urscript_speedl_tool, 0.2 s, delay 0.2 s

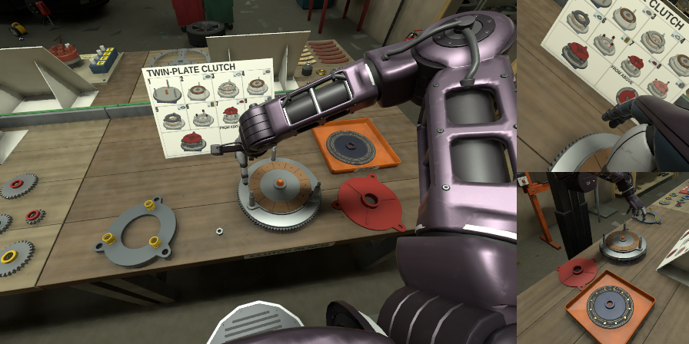R -42 422 344, -8 99 -15, -21 13 97, 81, tips 13 -11 103, 20 89 104, 5 90 105, -8 33 56, -18 33 50. Base. Head -13 52. Camera 1432, 0 79 62, 100 0 0

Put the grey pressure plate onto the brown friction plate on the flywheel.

speedl(in_tool([0.144, -0.010, 0.014, 0.04, -0.12, -0.61]), a=5)
rq_move(0)
set_thumb([0.000, 0.000, 0.000])
set_index([0.000, 0.000, 0.000])
set_middle([0.000, 0.000, 0.000])
set_ring([0.000, 0.000, 0.000])
set_little([0.000, 0.000, 0.000])
set_base([0.000, 0.000, 0.00])
set_head([0.00, 0.00])
